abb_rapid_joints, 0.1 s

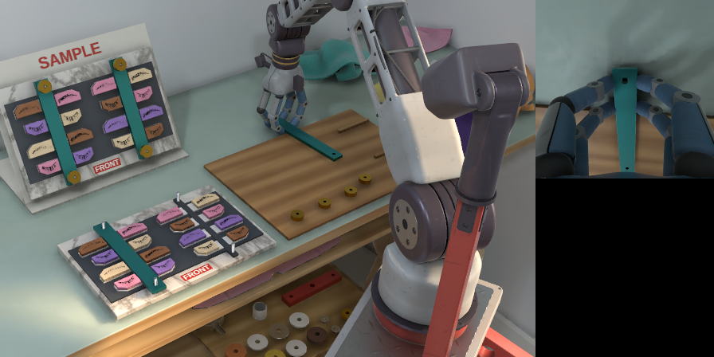R joints 43 49 83 0 48 66, 772 -440 18, 0 0 -100, -33 -95 0, 23, tips 18 -19 146, 18 20 146, -18 20 146, -18 -19 146. Torso joints 383. Base. Camera 94 1056 1051, 34 -73 -59, -89 -46 5
MoveAbsJ [42.5,48.8,83.4,0.1,47.8,66.5], vmax, fine, tool0;
g_MoveTo 23.1;
Set_thumb [18.3,-18.8,146.0];
Set_index [18.4,20.3,146.3];
Set_middle [-18.4,20.4,145.9];
Set_ring [-18.4,-18.7,146.2];
Set_torso [383.1];
Set_base [0.0,0.0,0.0];

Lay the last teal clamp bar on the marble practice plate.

MoveAbsJ [42.6,48.3,83.4,0.1,48.3,66.6], vmax, fine, tool0;
g_MoveTo 6.9;
Set_thumb [18.3,5.7,134.0];
Set_index [18.4,-15.0,127.3];
Set_middle [-18.4,-14.4,127.9];
Set_ring [-18.4,16.3,127.3];
Set_base [0.1,0.1,0.0];
